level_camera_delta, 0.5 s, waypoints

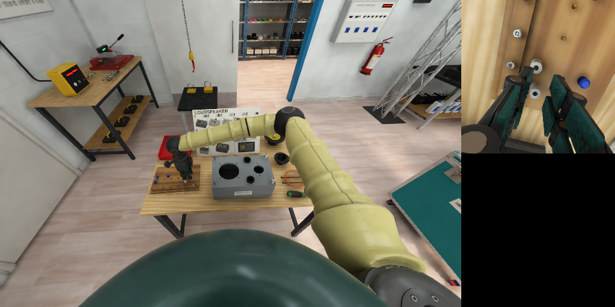R -241 716 486, 1 100 0, -7 0 100, 24. Base. Head -5 48. Camera 782, 0 74 67, 100 0 0

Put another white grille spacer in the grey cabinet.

R516532500500500500500 B500500500 E500500
